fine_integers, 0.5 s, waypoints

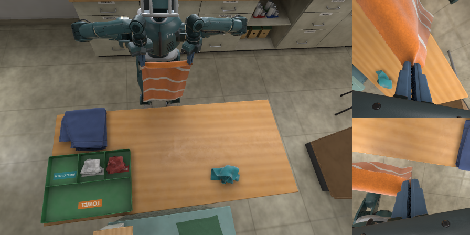R 356 -106 484, 23 0 -97, 38 -92 9, 2. L 351 147 485, 23 0 -97, -67 73 -15, 4. Base. Camera 1013 -61 1323, -37 11 -92, 10 99 8
35639,-10608,48420,30169,6207,3476,246,35074,14661,48500,-10778,27203,-1191,357,0,0,0

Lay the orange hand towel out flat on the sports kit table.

36566,-10653,31271,30465,6232,2052,21,36188,14878,31476,-11086,27968,-710,353,2,9,1
